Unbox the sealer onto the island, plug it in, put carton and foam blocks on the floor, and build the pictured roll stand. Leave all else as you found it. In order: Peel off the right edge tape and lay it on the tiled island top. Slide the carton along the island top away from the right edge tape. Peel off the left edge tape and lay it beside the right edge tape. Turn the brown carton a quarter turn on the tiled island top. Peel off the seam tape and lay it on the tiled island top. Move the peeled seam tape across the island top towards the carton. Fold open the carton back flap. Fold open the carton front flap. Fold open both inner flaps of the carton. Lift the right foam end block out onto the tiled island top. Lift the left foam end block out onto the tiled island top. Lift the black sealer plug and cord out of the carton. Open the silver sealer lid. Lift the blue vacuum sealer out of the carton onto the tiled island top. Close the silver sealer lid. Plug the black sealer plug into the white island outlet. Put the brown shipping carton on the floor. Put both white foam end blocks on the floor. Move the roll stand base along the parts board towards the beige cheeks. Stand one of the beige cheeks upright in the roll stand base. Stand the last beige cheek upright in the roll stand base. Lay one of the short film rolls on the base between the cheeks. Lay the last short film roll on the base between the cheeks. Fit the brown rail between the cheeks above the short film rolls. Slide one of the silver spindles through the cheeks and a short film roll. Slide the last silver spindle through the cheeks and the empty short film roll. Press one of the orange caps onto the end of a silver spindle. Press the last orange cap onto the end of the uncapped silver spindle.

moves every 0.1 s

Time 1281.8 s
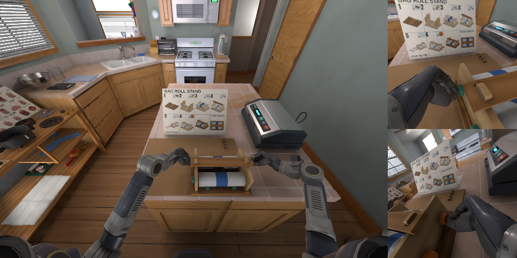C541 R569639346412548503503500600000t513538626i518547624m506543572r490540563l478539557e585630248 L495639346560580502504500400000t512463624i520456621m505451625r488449622l472447610e432634256 E500541

R490502497t502505498i499504501m500500499 L508501492
R495502497t502505499m500500501 L503501493
R501500498r500500501l500500501 L496501495t501497499
R510496500t504522492i503484493 L486500497t501497499
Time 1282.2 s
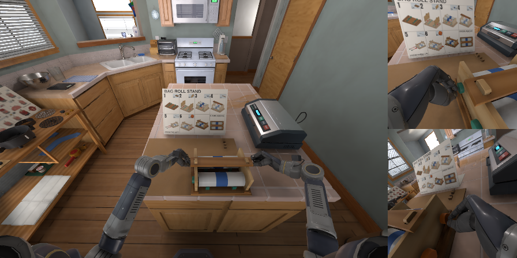C541 R569639346412547499499500600000t513540625i517552625m506543572r490540563l478539558e586629249 L494639345562579501501500400000t513461623i522449625m505450625r488449622l472447610e433635254 E500541

R520492499t504518493i503485494m500500499l501500500 L476498498t501500500i500496501m499498501r500498500l500498500
R524486496t502498500i500504501m500500501l501500500 L472492496t500515503i500485503m499485503r499484503l498487502
R523479492t502470502i497531502r500500501l500500501 L472485491t500533502i500467502m499467502r499471502l499473502
R520473487t501458500i498542500m500500502r500500502l500500502 L475477486t500539500i500463499m500466500r500463499l499466498
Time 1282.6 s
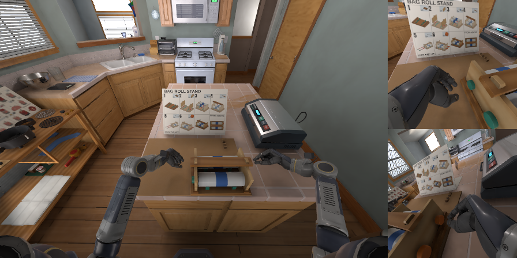C541 R577635345412547499499500600000t514540625i518554626m506543572r490540564l479539558e591626251 L484637344562579501502500400015t514469625i522437628m504440627r487439624l471438611e433636250 E500541

R517470484i498534498e514491495 L478471483i499475497l501478497
R516469483t500482498 L478469482t501513499m501485498r501486498l502489497
R516469483 L479469482t501503499r500494499l502492497e485496506
R516469484 L479470483e482495508
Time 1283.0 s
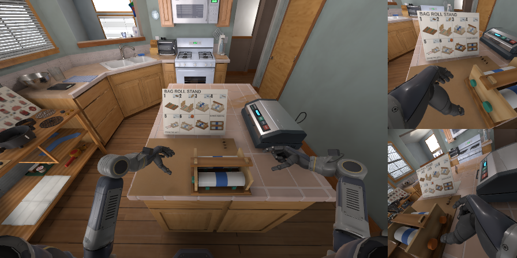C541 R586622338412547499499500600053t515501625i515593625m506543574r490540566l479539560e597622248 L474624337562579501502500400080t514502625i521405626m504408626r487407622l472409609e430635251 E500541

R514472486 L481473485e483495509
R511477488 L485478487e485495508
R507484491 L489484491t501499500i500501500
R504492495 L494492495
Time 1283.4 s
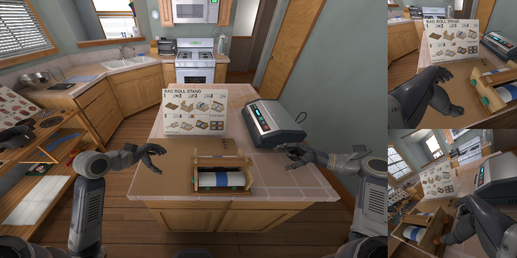C541 R592610333412547499499500600054t515499624i515594625m506543574r490540566l479539560e601619247 L466613331562579501502500400081t515501624i521405625m504405625r487405622l473404607e424633254 E500541

hold
hold
hold
hold
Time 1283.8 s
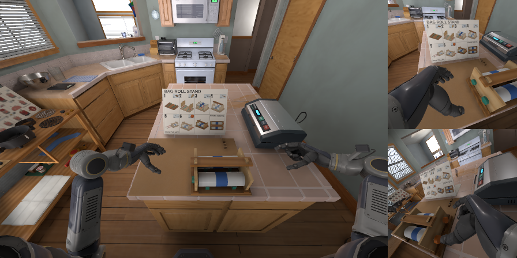C541 R592610332412547499499500600054t515499624i515594625m506543574r490540566l479539560e601619247 L466612330562579501501500400080t515501624i521406625m504405625r487405622l473404607e423632255 E500541

hold
hold
hold
hold
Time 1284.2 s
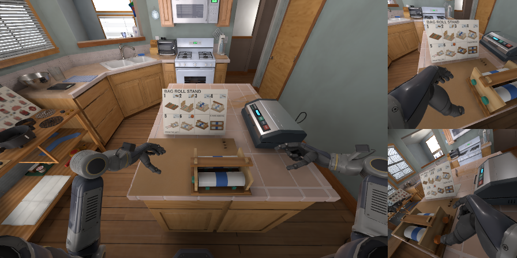C541 R592610332412547499499500600054t515499624i515594625m506543574r490540566l479539560e601619247 L466612330562579501501500400080t515501624i521406625m504405625r487405622l473404607e423632255 E500541

hold
hold
hold
hold
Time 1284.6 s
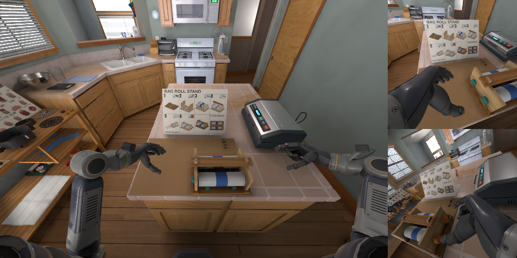C541 R592610332412547499499500600054t515499624i515594625m506543574r490540566l479539560e601619247 L466612330562579501501500400080t515501624i521406625m504405625r487405622l473404607e423632255 E500541

done
